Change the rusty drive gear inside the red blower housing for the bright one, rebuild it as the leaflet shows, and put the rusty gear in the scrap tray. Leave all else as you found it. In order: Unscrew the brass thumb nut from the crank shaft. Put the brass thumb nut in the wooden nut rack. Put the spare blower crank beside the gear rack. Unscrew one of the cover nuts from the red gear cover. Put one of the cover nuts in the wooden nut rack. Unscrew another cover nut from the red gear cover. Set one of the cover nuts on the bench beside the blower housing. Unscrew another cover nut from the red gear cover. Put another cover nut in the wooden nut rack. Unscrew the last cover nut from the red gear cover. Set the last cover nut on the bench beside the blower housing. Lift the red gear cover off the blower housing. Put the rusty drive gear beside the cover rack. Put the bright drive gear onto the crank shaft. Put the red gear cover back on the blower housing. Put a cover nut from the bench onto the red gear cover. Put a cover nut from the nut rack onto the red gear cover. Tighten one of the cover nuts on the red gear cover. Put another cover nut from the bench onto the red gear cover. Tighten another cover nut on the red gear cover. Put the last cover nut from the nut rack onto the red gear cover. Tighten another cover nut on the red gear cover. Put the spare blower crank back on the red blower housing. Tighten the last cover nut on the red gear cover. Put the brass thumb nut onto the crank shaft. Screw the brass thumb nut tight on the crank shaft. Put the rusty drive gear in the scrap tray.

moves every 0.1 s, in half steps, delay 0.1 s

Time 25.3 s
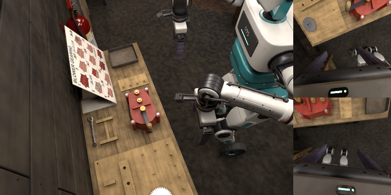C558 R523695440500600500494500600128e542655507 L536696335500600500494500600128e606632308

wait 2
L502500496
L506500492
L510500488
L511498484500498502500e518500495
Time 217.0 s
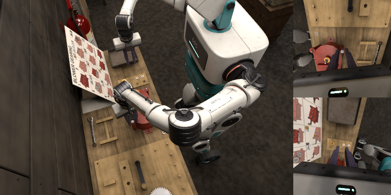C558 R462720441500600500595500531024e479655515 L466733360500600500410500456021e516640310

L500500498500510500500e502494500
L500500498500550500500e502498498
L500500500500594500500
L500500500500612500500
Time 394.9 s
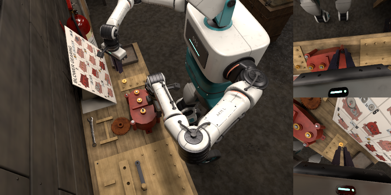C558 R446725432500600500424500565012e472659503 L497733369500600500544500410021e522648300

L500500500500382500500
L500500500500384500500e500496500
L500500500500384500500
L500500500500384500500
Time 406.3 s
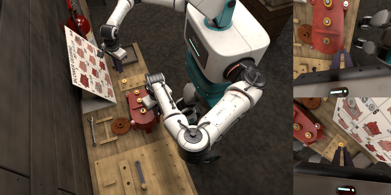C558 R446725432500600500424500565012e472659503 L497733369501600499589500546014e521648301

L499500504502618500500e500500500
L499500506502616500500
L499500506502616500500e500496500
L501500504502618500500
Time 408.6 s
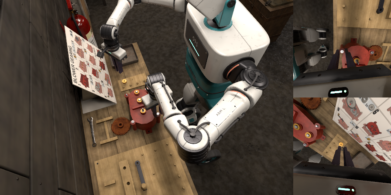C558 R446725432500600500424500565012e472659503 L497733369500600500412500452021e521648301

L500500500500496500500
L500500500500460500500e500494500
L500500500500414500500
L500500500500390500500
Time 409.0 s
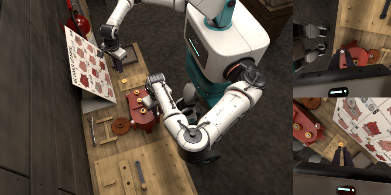C558 R446725432500600500424500565012e472659503 L497733369500600500424500435021e521648301

L500500500500384500500e500500500
L500500500500382500500
L500500500500382500500e500498500
L500500500500382500500
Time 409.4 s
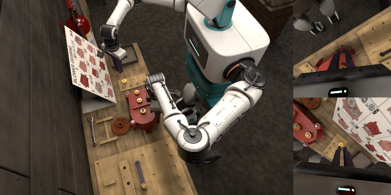C558 R446725432500600500424500565012e472659503 L497733369500600500502500400021e521648301

L500500500500384500500
L500500500500384500500e500498500
L500500500500384500500
L500500500500384500500
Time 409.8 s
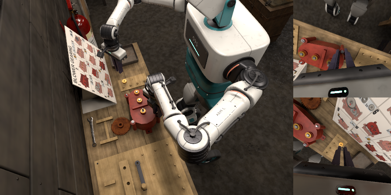C558 R446725432500600500424500565012e472659503 L496733369500600500579500438021e522648300

L500502500500382500500e500500500
L500500500500382500500
L502500500500384500500
L500500500500384500500e500496500
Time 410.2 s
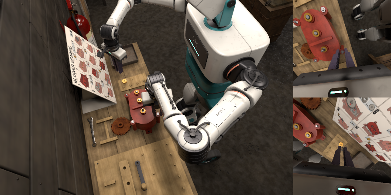C558 R446725432500600500424500565012e472659503 L496733369500600500597500522021e522648300

L500500500500384500500
L500500500500382498500
L500500500500382498500
L500500500500384500500e500498500
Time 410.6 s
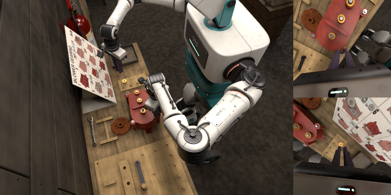C558 R446725432500600500424500565012e472659503 L497734369500600500544500590021e522649300

L500500500500384500500
L500500500500384500500
L500500500500382500500e500498500
L500500500500382500500
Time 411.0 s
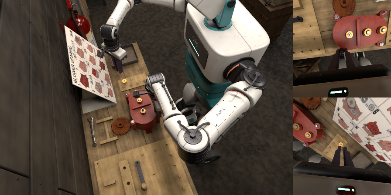C558 R446725432500600500424500565012e472659503 L497734369500600500459500591021e522649300

L500500500500384500500
L500500500500384500500e500498500
L500500500500386500500
L500500500500422500500
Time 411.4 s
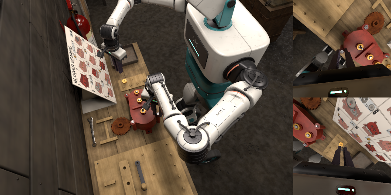C558 R446725432500600500424500565012e472659503 L497733369500600500403500526021e521649301

hold
hold
L500500502500500500500
hold
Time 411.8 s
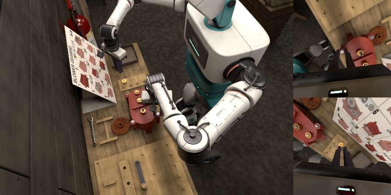C558 R446725432500600500424500565012e472659503 L497734369500600500400500503021e521649300

L500500500
L500500500500500500479
hold
L500500500
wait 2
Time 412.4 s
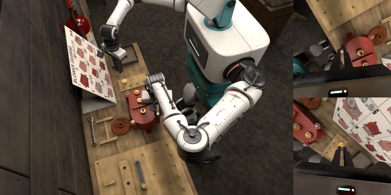C558 R446725432500600500424500565012e472659503 L497734369500600500400500502012e521649301

hold
L500500500500504502500
L500500500502540502500
L500500498502586500500
L500500498500610500500e500498502
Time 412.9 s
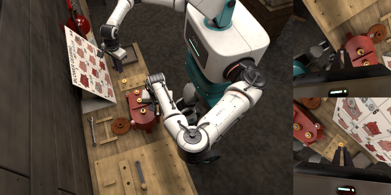C558 R446725432500600500424500565012e472659503 L497734369500600500401500515012e522649300

L498500498498616500500
L498500498500616500500
L498500500500616500500e500492500
L498500500500618502500
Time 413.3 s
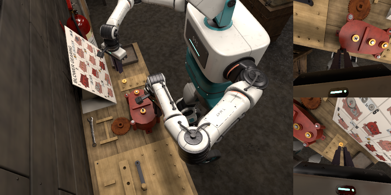C558 R446725432500600500424500565012e472659503 L497734369500600501446500584012e522649300

L498500500500618502500
L498500502500616502500
L498500502500616502500e497498504
L498500502500618502500
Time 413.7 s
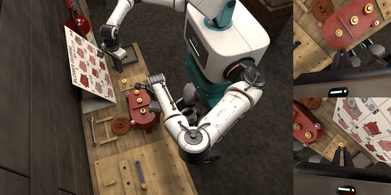C558 R446725432500600500424500565012e472659503 L497734369500600500531500595012e522649300

L497500504500618500500
L497498504500616500500e497496504
L499498504502616500500
L499498504502618500500
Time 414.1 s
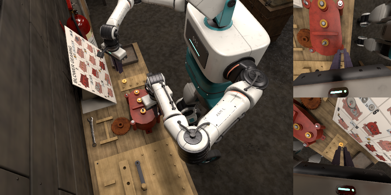C558 R446725432500600500424500565012e472659503 L497734369500600499593500536012e521648300

L499498504502618500500e500498502
L501498504502616500500
L501498504502616500500
L501498504502618500500e500498502
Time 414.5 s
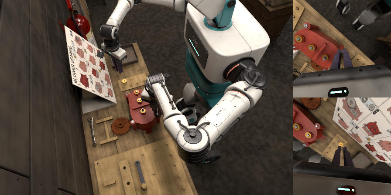C558 R446725432500600500424500565012e472659503 L496734369500600499587500451012e522648300

L501498504502618500500
L504498503500618500500
L504498503500616500500e500494502
L504498503500616498500
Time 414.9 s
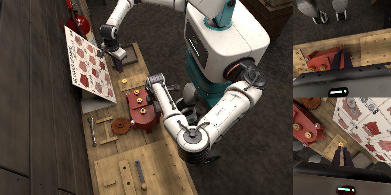C558 R446725432500600500424500565012e472659503 L496734369500600500516500401012e521648300

L504498501500618498500
L504498501500618500500e500500502
L502498500500614500500
L502498498500576500500
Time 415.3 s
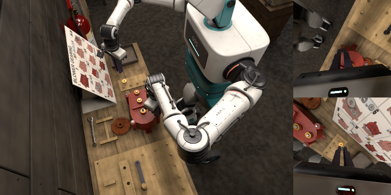C558 R446725432500600500424500565012e472659503 L496734369499600500434500425012e521648301

L502498498500530498500
hold
hold
L502498498498498500514
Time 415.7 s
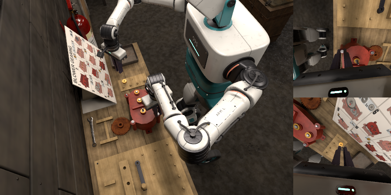C558 R446725432500600500424500565012e472659503 L496734369500600501412500452012e522648300

L502498498498498500509
hold
hold
L500500500500496500500
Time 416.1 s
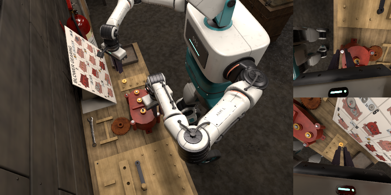C558 R446725432500600500424500565012e472659503 L497734369500600500412500452021e522648300

L500500500500462500500
L500500500500416500500e500496500
L500500500500390500500
L500500500500384500500
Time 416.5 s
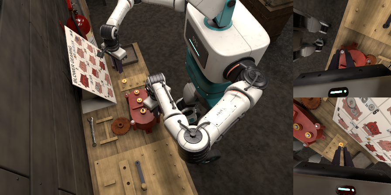C558 R446725432500600500424500565012e472659503 L497734369500600500440500420021e522648300

L500500500500384500500e500498500
L500500500500386500500
L500500500500386500500
L500500500500384500500e500498500
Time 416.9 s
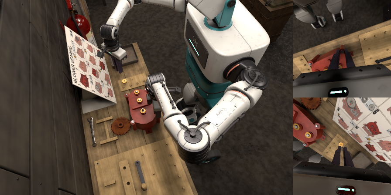C558 R446725432500600500424500565012e472659503 L497734369500600500522500403021e522648300

L500500500500384500500
L500500500500386500500
L500500500500386500500e500500500
L500500500500386500500
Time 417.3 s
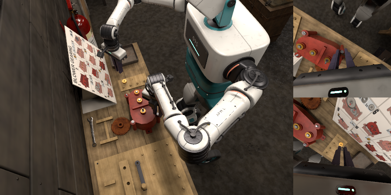C558 R446725432500600500424500565012e472659503 L497734369500600500589500455021e522648300

L500500500500384500500
L500500500500384500500e500498500
L500500500500386500500
L500500500500386500500
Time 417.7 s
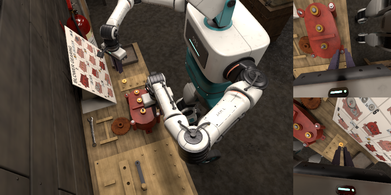C558 R446725432500600500424500565012e472659503 L497734369499600500592500539021e522648300

L500500500500384498500e500498500
L500500500500384498500
L500500500500386500500
L500500500500386500500
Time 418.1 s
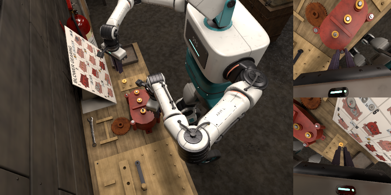C558 R446725432500600500424500565012e472659503 L497734369500600500529500596021e522648300

L500500500500384500500e500496500
L500500500500384500500
L500500500500386500500
L500500500500388500500
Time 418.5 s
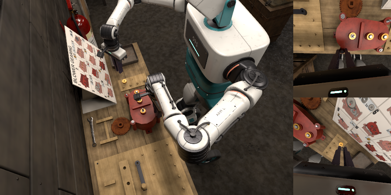C558 R446725432500600500424500565012e472659503 L497734369500600500445500584021e522648300

L500500500500424500500
L500500500500470500500
hold
hold
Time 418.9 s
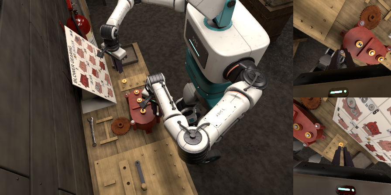C558 R446725432500600500424500565012e472659503 L497734369500600500414500551021e522649300

L500500502502500500479
hold
L500500500
hold
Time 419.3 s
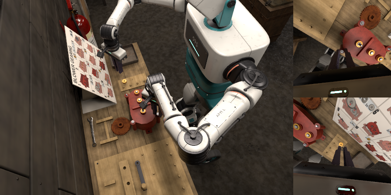C558 R446725432500600500424500565012e472659503 L497734369500600501414500551021e522650300

hold
hold
L500500500500504500500
L500500500500536500500e497494506
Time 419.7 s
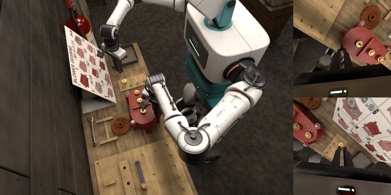C558 R446725432500600500424500565012e472659503 L497734369500600500414500552012e522650300

L500500500500578500500
L500500502500600502500
L500500502500604502500e500496500
L500500502500604500500
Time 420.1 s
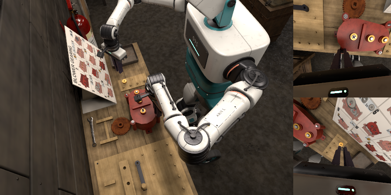C558 R446725432500600500424500565012e472659503 L497734369500600500457500590012e522649300

L500500502500604500500
L500500502500604500500e497498504
L500500502500604500500
L500500502500604500500
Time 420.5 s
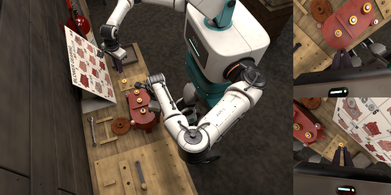C558 R446725432500600500424500565012e472659503 L497734369500600500534500594012e522649300

L500500502500604500500e500498500
L500500502500604500500
L499500504500604500500
L499500504500604500500e498498502
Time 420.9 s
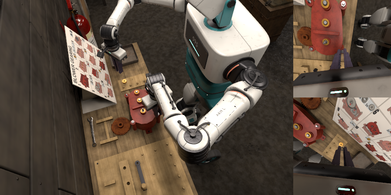C558 R446725432500600500424500565012e472659503 L497734369500600500591500542012e522648300

L499500504502604500500
L499500504502604500500
L499500504502604500500e500498502
L500500502502606500500
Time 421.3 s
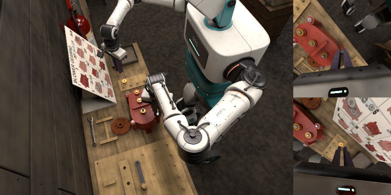C558 R446725432500600500424500565012e472659503 L497734369500600500594500466012e521649300

L500500502502604500500
L500500502500572500500
hold
hold
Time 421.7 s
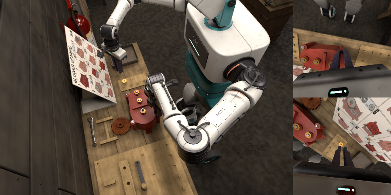C558 R446725432500600500424500565012e472659503 L497734369500600500558500419014e521649300

hold
L498500502502502500520
hold
hold
hold
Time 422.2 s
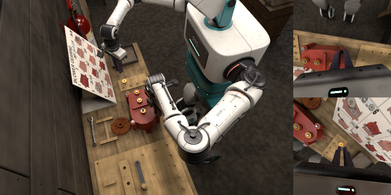C558 R446725432500600500424500565012e472659503 L497734369500600500557500418014e522649300

hold
hold
R503500493500498500500 L502492498
R509498471500492500500 L500468498e507476497
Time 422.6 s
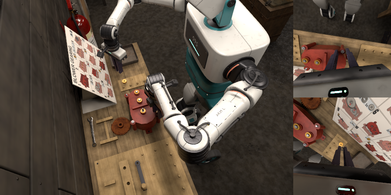C558 R446725432500600500424500565012e472659503 L496734369500600501557500418034e522649300

R517496444500486500500 L496452489498494500500
R523494421500480500500 L488452465498480500500
R527494409500476500500 L479464437498464500500
R530494404498474500500 L470480411498452500500
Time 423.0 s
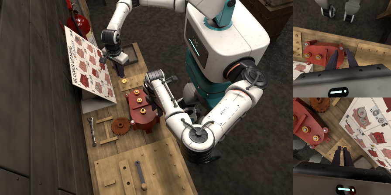C558 R449725421500600500418500558012e469659494 L495725366500600500562500422034e525644298

R530498408498476500500 L466494398498444500500
R525508423498480500500 L463500391498438500500e551502467
R516520446500484502500 L462500389496438501500
R507530475 L462498389494438501500
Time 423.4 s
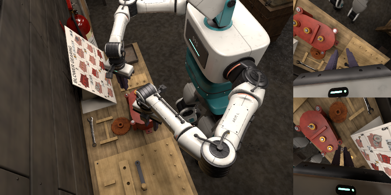C558 R455724402500600500409500542012e466659476 L488723345501600499588499453034e537644289

R501528494498498500500 L464498389494438501500
R500518500 L462500389496440501500
L463510393496442501500e514506492
L467532404495446503500e505506497
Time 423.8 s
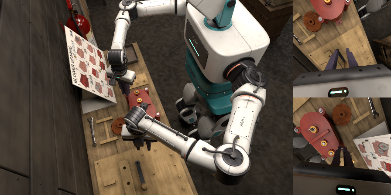C558 R456730399500600500408500539012e466662474 L480722320502600497600498499034e544646285

L473554426495458503500
L485570461498478502500
L494572489498494502500
L498560500
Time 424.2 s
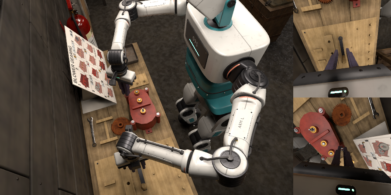C558 R456730399500600500408500539012e466662474 L474733304502600496596499530034e543649285

L500540502
L502518500
L500504500
hold
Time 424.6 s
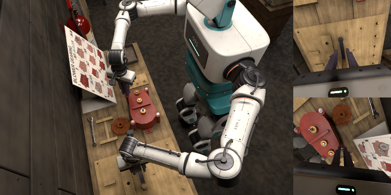C558 R456730399500600500408500539012e466662474 L474742304502600495596500530034e542653285

hold
R502502500 L500524502
R502504500 L502544502
R500508500 L502548502500498500500
